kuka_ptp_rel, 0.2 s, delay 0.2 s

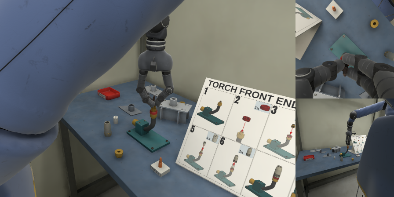R joints 133 12 -111 117 -61 33 55, 579 86 178, 0 -1 -100, -77 63 0, 0, tips 0 -12 176, 15 4 175, -15 13 177. Torso joints 555. Camera 212 -502 495, 46 79 -41, 87 -49 2

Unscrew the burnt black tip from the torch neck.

PTP_REL {A1 1.47, A2 -0.68, A3 -2.01, A4 -0.13, A5 2.38, A6 0.54, A7 -21.01}
GRIP(0.2)
